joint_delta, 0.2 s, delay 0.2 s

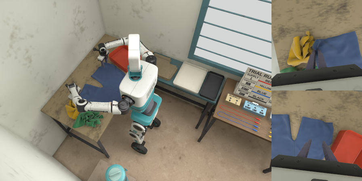R joints 87 37 -87 84 84 -88 48, 549 -206 963, 8 0 -100, -1 -100 0, 49. L joints 93 28 -117 65 -81 62 36, 611 229 870, 14 0 -99, -1 -100 0, 10. Torso joints 403. Base. Camera -401 779 2596, 27 -44 -85, -89 -46 -4

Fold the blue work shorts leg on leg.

R519475484545525488572496 L507502501504502506500496 T493 B500500500
